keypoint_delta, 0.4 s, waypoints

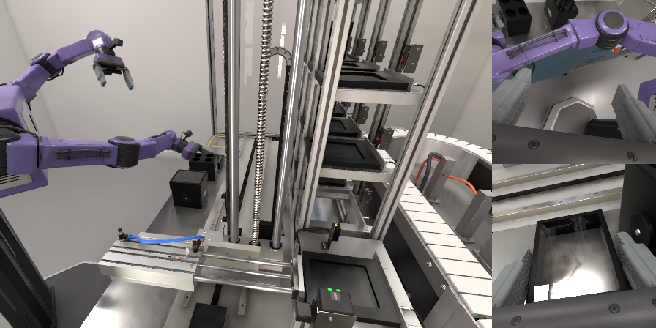R -156 537 993, 91 40 -13, -14 0 -99, 94. L -497 198 975, 45 67 -59, -61 -26 -75, 94. Camera 560, 1 49 87, 100 -2 0

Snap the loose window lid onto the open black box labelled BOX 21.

R500500499494501461506501540 L500500500
